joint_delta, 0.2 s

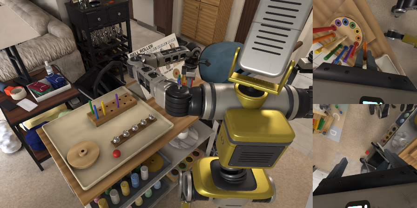R joints 48 85 -22 126 -77 113 -138, 298 -358 294, 0 0 -100, 0 100 0, 110. L joints 83 38 -84 104 -94 94 -29, 429 133 175, -1 0 -100, -100 9 1, 11. Torso joints 391. Base. Camera -483 281 858, 74 2 -67, 3 -100 0

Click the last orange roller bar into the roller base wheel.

R500500500500501500500500 L502467499444494496479489 B500500500
